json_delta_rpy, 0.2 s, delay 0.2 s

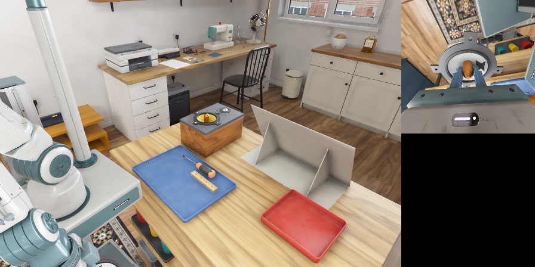R 376 -57 142, 9 30 -95, -95 31 1, 25. Base. Camera 743 -135 718, -55 65 -53, 76 65 0

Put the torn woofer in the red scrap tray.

{"arm": {"position": {"x": 3.6, "y": 8.4, "z": 4.0}, "rotation": {"roll": -0.1, "pitch": 0.0, "yaw": -1.0}, "grip": 0.00}}
